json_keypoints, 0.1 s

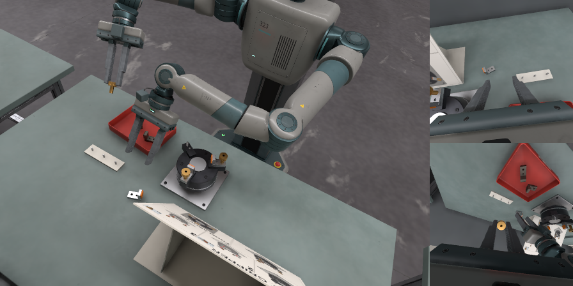R 609 -328 226, 68 29 -67, -41 91 -2, 24. L 708 -153 96, 57 -2 -82, 2 -100 4, 64. Base. Camera 1063 237 805, -58 -25 -77, -52 84 12
{"right": {"points": [527.2, -362.5, 306.9, 617.8, -348.0, 226.5, 599.9, -307.9, 225.6]}, "left": {"points": [639.2, -150.5, 194.6, 708.4, -195.0, 97.8, 706.9, -111.2, 94.5]}, "base": [0.0, 0.0, 0.000]}

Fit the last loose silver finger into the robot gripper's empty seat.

{"right": {"points": [527.1, -362.5, 307.1, 612.9, -336.9, 226.6, 604.7, -318.7, 226.1]}, "left": {"points": [682.9, -132.0, 189.4, 763.7, -151.1, 93.2, 738.9, -71.0, 93.0]}, "base": [0.0, -0.1, 0.000]}
